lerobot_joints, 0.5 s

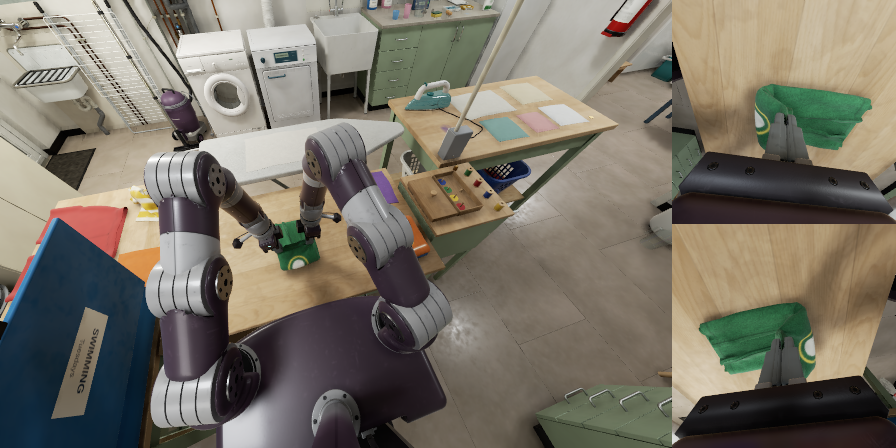R joints -17 52 -5 113 24 19 -97, 434 -46 912, 0 14 -99, -100 -1 0, 5. L joints -13 53 -8 117 27 18 -102, 431 70 913, 0 -14 -99, 100 0 0, 4. Torso joints 776. Base. Camera 11 -21 1639, 53 -16 -83, -29 -96 0
{"right_j1.pos": -16.6, "right_j2.pos": 52.2, "right_j3.pos": -4.8, "right_j4.pos": 113.0, "right_j5.pos": 24.4, "right_j6.pos": 19.0, "right_j7.pos": -96.8, "right_grip.pos": 5, "left_j1.pos": -13.3, "left_j2.pos": 53.3, "left_j3.pos": -8.3, "left_j4.pos": 117.1, "left_j5.pos": 26.6, "left_j6.pos": 17.9, "left_j7.pos": -102.0, "left_grip.pos": 4, "t1.pos": 775.6, "forward.pos": 0.0, "left.pos": 0.0, "turn_left.pos": 0.0}

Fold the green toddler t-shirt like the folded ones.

{"right_j1.pos": -14.0, "right_j2.pos": 60.5, "right_j3.pos": -7.2, "right_j4.pos": 99.1, "right_j5.pos": 20.8, "right_j6.pos": 26.4, "right_j7.pos": -94.5, "right_grip.pos": 4, "left_j1.pos": -10.6, "left_j2.pos": 61.2, "left_j3.pos": -10.6, "left_j4.pos": 103.1, "left_j5.pos": 21.1, "left_j6.pos": 26.0, "left_j7.pos": -98.3, "left_grip.pos": 2, "t1.pos": 775.6, "forward.pos": -0.1, "left.pos": 0.0, "turn_left.pos": 0.0}
